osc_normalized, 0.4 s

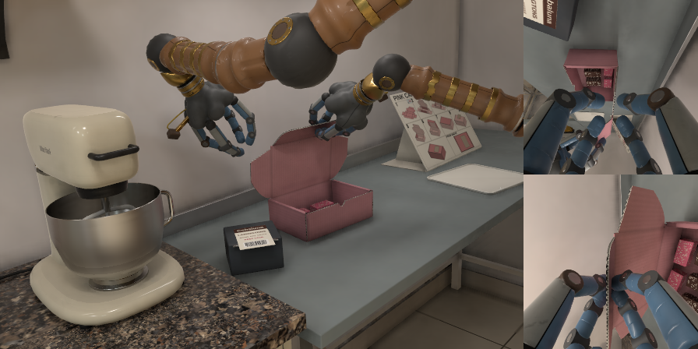R 746 13 1113, 85 -10 -52, -29 74 -60, 3, tips 0 -12 177, 12 1 175, 1 11 176, -11 -1 176. L 806 250 1112, -6 -57 -82, 76 50 -41, 32, tips 0 26 179, 25 0 179, 0 -26 179, -25 0 179. Base. Camera -85 955 1351, 73 -63 -27, -67 -74 -8

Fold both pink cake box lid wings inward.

[-0.098, 0.012, 0.152, 0.031, 0.253, -0.001, 0.95, 0.000, -0.066, 0.038, 0.097, 0.004, 0.052, 0.004, 0.100, 0.056, -0.088, -0.019, 0.049, 0.002, 0.000, -0.002, 0.000, 0.000, 0.000, 0.68, 0.000, 0.000, 0.000, 0.000, 0.000, 0.000, 0.000, 0.000, 0.000, 0.000, 0.000, 0.000, 0.000, 0.000, 0.000]
